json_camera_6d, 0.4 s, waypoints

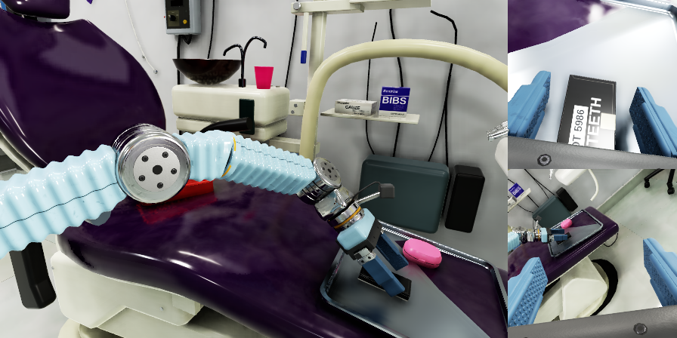R -1 128 -147, 66 2 75, 60 60 -54, 94. L 262 194 601, 64 76 -12, -47 26 -84, 78. Camera 856, 2 -95 -31
{"right": {"position": [-0.001, 0.128, -0.147], "rotation": [0.460, -0.803, -0.380, 0.598, 0.596, -0.536], "gripper": 0.094}, "left": {"position": [0.262, 0.194, 0.601], "rotation": [0.611, -0.595, -0.522, -0.472, 0.256, -0.844], "gripper": 0.078}}

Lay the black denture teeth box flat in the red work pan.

{"right": {"position": [-0.001, 0.128, -0.147], "rotation": [0.458, -0.803, -0.380, 0.598, 0.595, -0.536], "gripper": 0.094}, "left": {"position": [0.262, 0.202, 0.603], "rotation": [0.610, -0.596, -0.522, -0.471, 0.257, -0.844], "gripper": 0.078}}
